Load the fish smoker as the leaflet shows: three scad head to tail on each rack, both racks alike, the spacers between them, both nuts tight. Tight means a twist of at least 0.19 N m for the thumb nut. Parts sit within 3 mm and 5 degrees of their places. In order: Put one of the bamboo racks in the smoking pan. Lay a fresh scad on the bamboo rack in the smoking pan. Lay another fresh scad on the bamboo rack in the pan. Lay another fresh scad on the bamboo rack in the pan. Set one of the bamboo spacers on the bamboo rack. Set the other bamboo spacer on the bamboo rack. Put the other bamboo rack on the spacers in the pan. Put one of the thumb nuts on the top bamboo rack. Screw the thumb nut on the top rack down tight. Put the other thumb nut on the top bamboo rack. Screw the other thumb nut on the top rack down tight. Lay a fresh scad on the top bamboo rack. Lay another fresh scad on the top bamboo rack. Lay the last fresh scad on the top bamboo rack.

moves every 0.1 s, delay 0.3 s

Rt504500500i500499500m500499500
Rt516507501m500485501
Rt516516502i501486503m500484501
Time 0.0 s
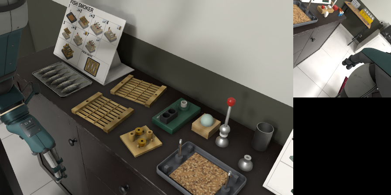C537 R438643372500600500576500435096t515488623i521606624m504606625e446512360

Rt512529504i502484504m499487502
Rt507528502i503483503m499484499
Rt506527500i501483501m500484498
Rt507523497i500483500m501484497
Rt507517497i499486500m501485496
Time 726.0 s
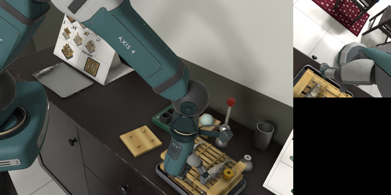C537 R528646371544582537433557453000t562545612i521539570m505532607e455531382

Ri500498504m500499495
Ri499498504m500499495
Ri499498504m500500495
Ri499498504m500500495
Ri500498504m500500495
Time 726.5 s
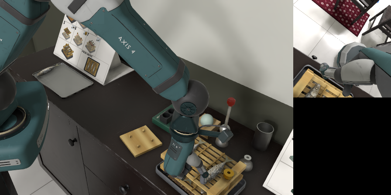C537 R528646371544582537433557453000t562545612i521536576m505526596e455531382

R500500502500499500500i500499504m500501495
R499498516500493500500i500499504m500501495
R498496531500486499500i500499504m500501495
R497495538500482499500i500499504m500501495
R497496539500481500500i500499504m500501495
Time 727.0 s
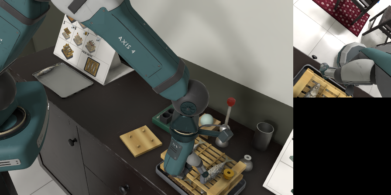C537 R528646373542582539435558450000t562545612i520533583m505526587e454531383

R497496540501480500500i500500504m500501495
R497496543500479500500i500500505m500502496
R496497546500479499500i500500505m500502496
R496498548500478499500i500500504m500502496
R493498549500477500500i500500505m500502496
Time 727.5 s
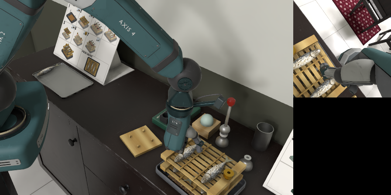C537 R526644397526581553458559430000t562545612i520532590m505528580e452528392

R491498550500477500500i500501505m500502496
R488499550500477500500i500501504m500502496
R485499550501477499500i500501504m500502496
R481500550501476499500i500501504m500503496
R477501551500476500500i500501504
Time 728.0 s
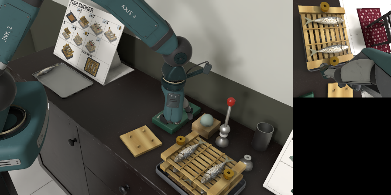C537 R520643425501580559492559420000t562545612i520533597m505532573e450528402

R476503552500476500500i500501504m500503497
R476504553501476499500i500501504m500503497
R475503552501476499500i500501504m500503497
R474502550500476500500t500499501i500502504m500503497
R470503549500475500500i500502504m500503497
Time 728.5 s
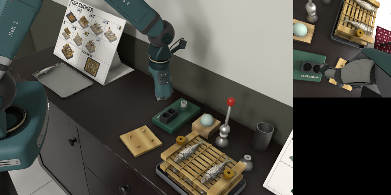C537 R506644453475580555529560425000t562545612i520535604m505536568e446528413

R466504548501475499500t501498501i500502504
R461506545501475499500i500502504
R458508542501476500500t501498501i500502504
R457508541500477500500i500503504
R457508541501476500500i500503504
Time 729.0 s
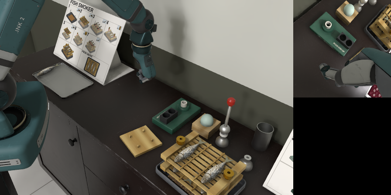C537 R487646480453580538560560448000t562543613i520538610m505540564e442530425

R457508541501476499500t500499501i500503504
R457508541501477500500t500499501i500503504
R457508540501477500500i500503504
R455509538501477500500t501499501i500503503
R454510536501478500500t501499500
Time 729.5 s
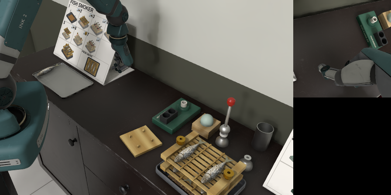C537 R462651501441580514577561480000t563541615i520542617m505540564e434534438

R454510535500479500500t501499500
R456510532500480500500t500499500
R457511529501481500500
R457511526501481500500t500499500
R456512524501482500500
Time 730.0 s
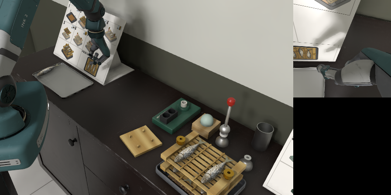C537 R437656520440579488578561513000t564540615i520545620m505540564e425542451

R456512524501483500500
R457511524501484500500
R458513522500486500500
R460515520500487500500
R461517518501489500500
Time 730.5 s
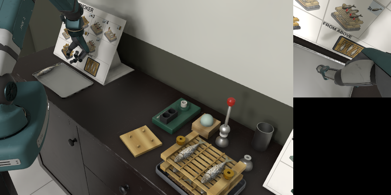C537 R413662532448580470569560540000t564539615i520545620m505540564e414551461

R463518515501492500500
R465519512501494500500
R469518510501496500500
R482511505500498500500
R495503501
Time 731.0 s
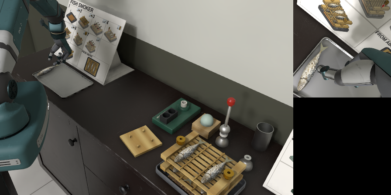C537 R391672541455580460560560552000t564539615i520545620m505540564e403564469

hold
hold
R500502501501499500500t501499500
R499504501501498500500
R499505501500497500500
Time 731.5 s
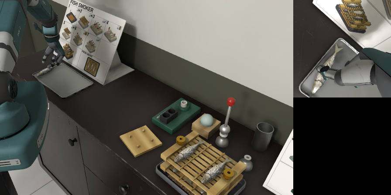C537 R387675542456580459559561553000t564539615i520545620m505540564e401568471

R499506501500496500500t501499500
R499506502500496500500
R499506501500497500500t501499500
R499506501500497500500t501499500
R500507501
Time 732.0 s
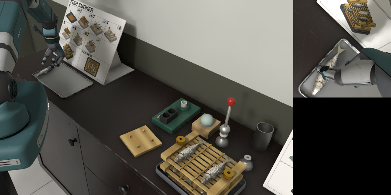C537 R386678543458580457556560557000t565538615i520545620m505540564e401570472

R500507501500499500500t501499500
R500506500t501499500
R500506500
R501506500t501499500
R501505499t501499500
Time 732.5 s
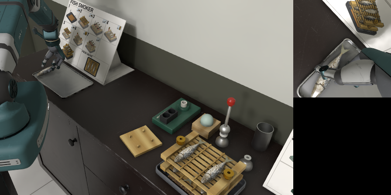C537 R386681543459580455554560559000t566536615i520545620m505540564e400574473

R501504498t501499500
R501502499t501499500
Rt501498500i501502500
Ri501503501
Ri501503501
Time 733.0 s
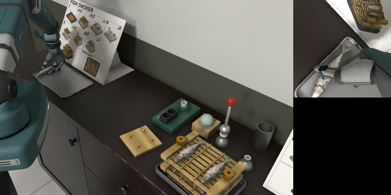C537 R387684543459580455554560559000t568535615i520544619m505540564e401575473

Rt491499504i501505502
hold
Rt491500504i500506503
Rt490501504
Rt490501503
Rt490500503
Rt490497503i500504502
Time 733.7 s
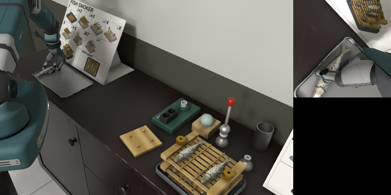C537 R387683543459580456554560559000t559533619i521545619m505540564e401575473

Rt490497503
Rt490500503i500503502
Rt491507501
Rt492513500
Rt494515499
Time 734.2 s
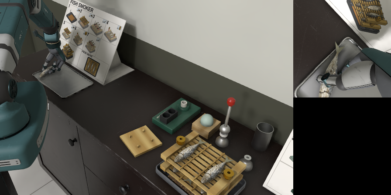C537 R387683543459580456554560559002t550526623i520545619m505540564e400575473

Rt496515498
hold
R500500499
R500498499
R500496499
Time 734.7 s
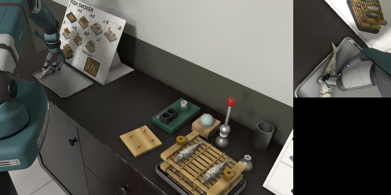C537 R387683543459580456554560559000t550529623i520546620m505540564e401575473

R501494499500501500500
R501493499500502500500t498508499
R501493499500503500500
R500494499500503500500t498507499i500498499
R500495498500502500500t497507499i500501501
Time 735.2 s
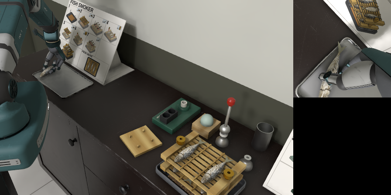C537 R387681543459580456555560558000t550534622i520552623m505540564e401572472

R500496499500501500500t498504499i500502501
hold
R500500500t498501500
hold
Rt501493501i500495498
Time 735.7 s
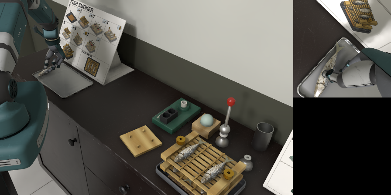C537 R387678543457580458557560556000t548543620i520551623m505540564e401570472

hold
Rt501494501
Ri500498499
Rt501500500i500499499
hold
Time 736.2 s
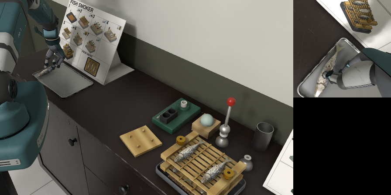C537 R387678543457580458557560556000t548538621i520547621m505540564e401570472

Ri500499499
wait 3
R499500499500497500500t506500498
R499500499500493500500
R499500499500491500500t506500498
R499499500500491500500t505500498
R498499500500491500500t505500498
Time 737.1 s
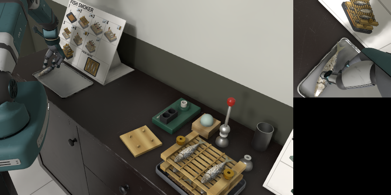C537 R387678542459580455554560559000t553537620i520545620m505540564e401571472

R498500500500492500500t505500498
Rt505501498
R500500500500499500500t505501498
hold
hold
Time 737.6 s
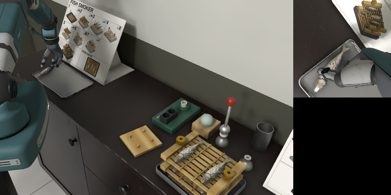C537 R386678542466580450545560566000t560538617i520545620m505540564e400572472

R500502499
R501505499
R500506500
R500507500
R500506500
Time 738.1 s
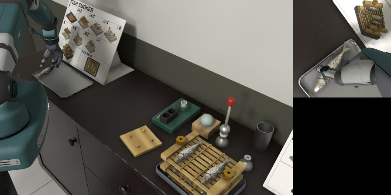C537 R386679542466580450545560566000t564538616i520545620m505540564e400572472

R500506500t500499500
R500506500
R500505499
hold
R500501499t500501500i500501501
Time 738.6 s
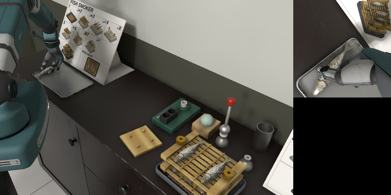C537 R386683542466580450545560566000t564538616i520545620m505540564e400575473

Ri501503501
Ri501504502
Rt494511499i502506502
Rt494510499i501507503
Ri501508503
Rt499506498i500508504
Rt499504499
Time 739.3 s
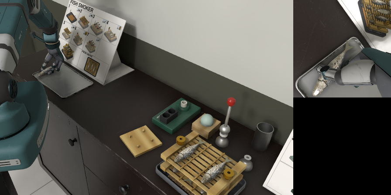C537 R386683542466580450545560566000t562543615i521544619m505540564e400575473

Rt500502500i499505503
Rt500499500
Rt501495501
Rt501493501i500504502
Rt500499500i501504502
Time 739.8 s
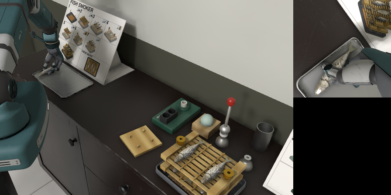C537 R386683542466580450545560566000t560549614i520545620m505540564e400575473

Rt499504499
Rt498507499
Rt499506499i502505503
Rt499503499
Rt500499500
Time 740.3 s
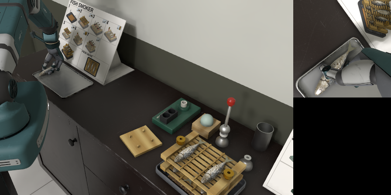C537 R386683542466580450545560566000t560546614i520545619m505540564e400575473

Rt501495501i501506502
Rt501493501i500507502
Rt501493501i500506502
Rt501497501i500506503
Rt499505499i499506503
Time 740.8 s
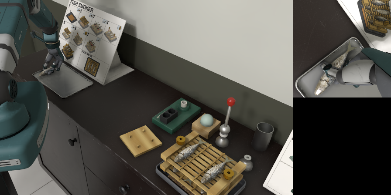C537 R386683542466580450545560566000t561546614i521545619m505540564e400575473

Rt497509498
R501500500t496508499
R501499500t497505499i500505503
R501497499t499503499i501504502
R500496499t500501500i501502502
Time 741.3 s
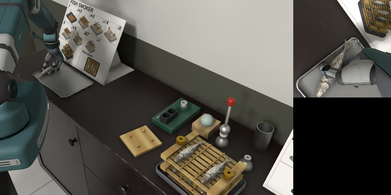C537 R386683542466580450545560566000t560548614i520546619m505540564e400575473

R500496500t500498501i501499500
R500496500t501496501i500494497
R500495500t501493502i500492496
R500496500t501493502i499493496
R500497500t501496501
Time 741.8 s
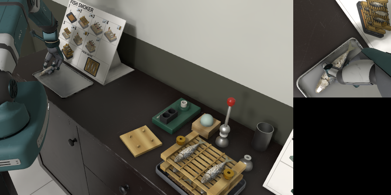C537 R386682542466580450545560566000t560550613i521548622m505540564e400573473

R500499500t499503499i500501500
Rt498507499i500504502
Rt498507499
Rt498505499i500505503
Ri501504503
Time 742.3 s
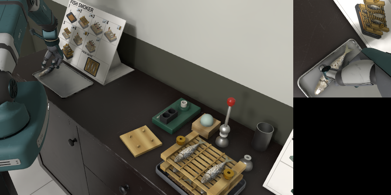C537 R386680542466580450545560566000t560545614i520541618m505540564e400573473

hold
Ri500503502
Rt499501500i500502501
hold
hold
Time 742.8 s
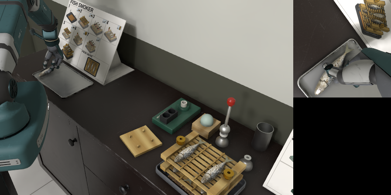C537 R386680542466580450545560566000t557552613i521549623m505540564e400573473

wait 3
R501500499t500498501
R501501498
R501503498
R501503499500501500500
R501504499t500497501
R501504499t501495501
R500504500
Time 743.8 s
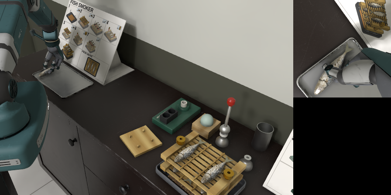C537 R387681542466580450545560566000t558550614i521550623m505540564e400573473

R500503500t501495501
hold
Rt500499500i500504502
Rt500503499i500505502
Rt499506499i500507503
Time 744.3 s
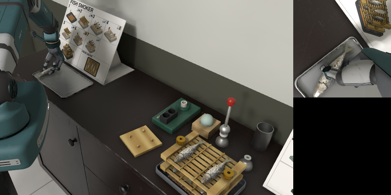C537 R387682542466580450545560566000t559544615i521548622m505540564e400574473

R500502499t499506499
Rt499505499i501507503
Rt500502500
Rt500499500
Rt499492503i502506502
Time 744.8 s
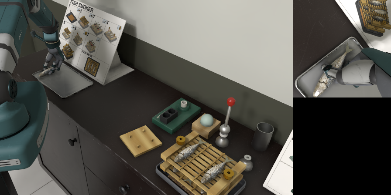C537 R387682542466580451545560566000t559549614i520548622m505540564e400574473

Rt497492504
Rt497492504i501506502
Rt497492504i500507503
Rt498495502
Rt499497501i500507503
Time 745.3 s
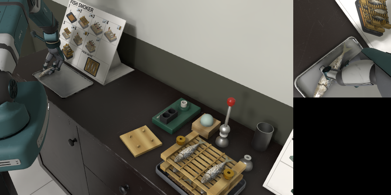C537 R387682541466580450545560566000t558542617i521548622m505540564e400574473

Rt501500500i499507503
Rt502505498
Rt502508497
R500502499t501504499i500506502
Rt500501500
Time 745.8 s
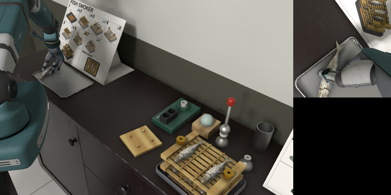C537 R387682542466580451545560566000t558537619i520548622m505540564e400574473

Rt499498501
hold
R500501499
R500500499
R500498499t500501500
R500497500
R500496500t500501500
